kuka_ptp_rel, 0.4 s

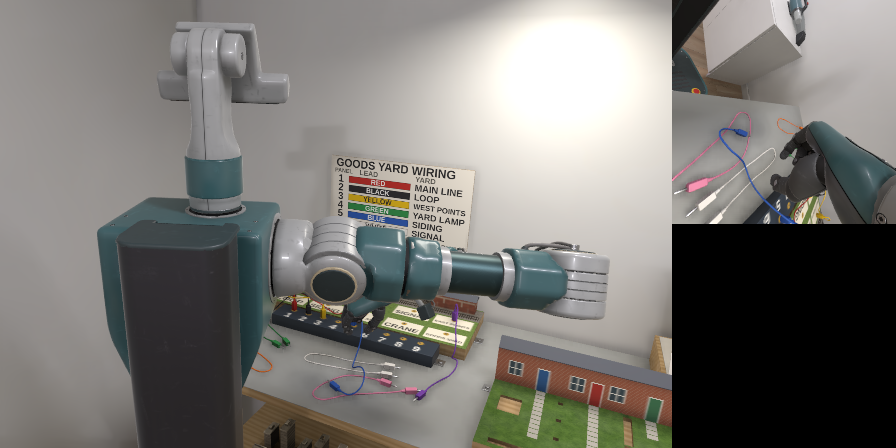R joints 18 86 -37 125 112 -44 -94, 387 -209 120, 43 12 -90, -25 97 1, 13, tips 15 27 125, 16 67 125, 6 44 74, -10 40 66, -21 39 60. Torso joints 728. Camera -616 -199 675, 95 4 -30, 5 -100 2

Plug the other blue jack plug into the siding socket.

PTP_REL {A1 3.13, A2 -13.17, A3 -4.21, A4 -2.09, A5 -8.10, A6 -17.35, A7 -4.82}
GRIP(12.7)
